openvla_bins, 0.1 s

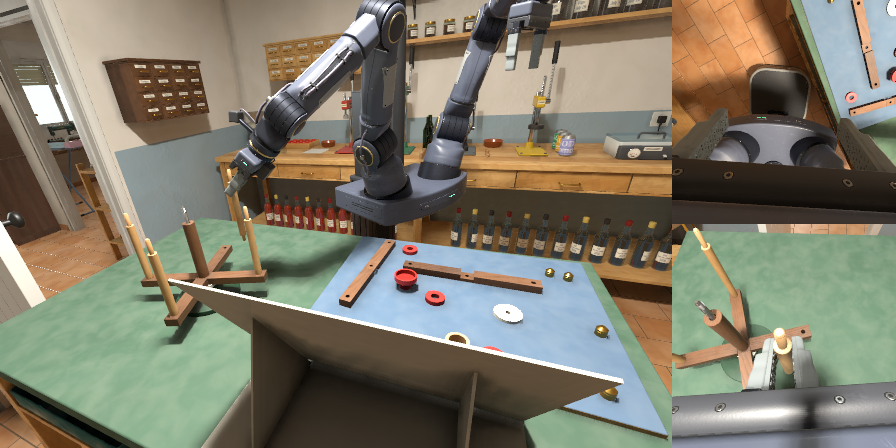R -245 -83 735, -63 63 45, 21 -42 88, 15. L 453 -388 745, 7 91 42, -79 31 -53, 110. Base. Camera 459, -7 -91 -42

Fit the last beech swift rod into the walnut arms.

113 128 139 128 131 130 0 128 128 128 128 128 128 255 128 128 128
